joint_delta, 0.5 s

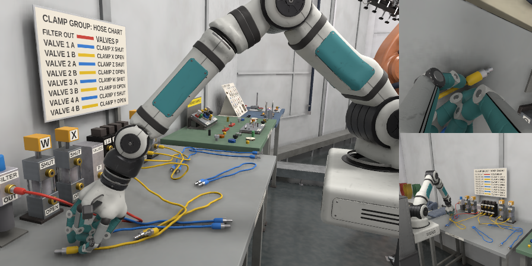R joints -33 42 96 10 15 58, 626 381 18, 37 29 -89, 80 -58 14, 21, tips 0 -13 144, -20 7 93, 16 21 146, -9 14 147, 12 4 124. Torso joints 670. Base. Camera 159 806 393, 40 -89 -22, -91 -41 1

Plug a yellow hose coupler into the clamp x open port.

R515501501663509370497t500497502i500500501m500500500r498486499l500500500 B500500500
